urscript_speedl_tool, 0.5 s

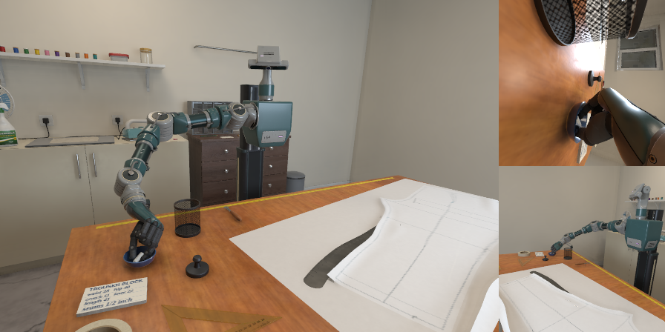R -275 403 610, -13 72 -68, 98 0 -18, 6, tips 14 30 125, 16 59 126, 6 44 66, -10 41 59, -22 41 54. Camera 1182, 1 25 97, 100 -3 0

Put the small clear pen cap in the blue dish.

speedl(in_tool([-0.018, 0.000, -0.028, -0.01, 0.00, -0.01]), a=5)
rq_move(221)
set_thumb([0.001, 0.000, 0.000])
set_index([-0.001, 0.007, -0.003])
set_middle([0.000, -0.005, 0.008])
set_ring([0.000, 0.000, 0.004])
set_little([-0.001, 0.000, 0.006])
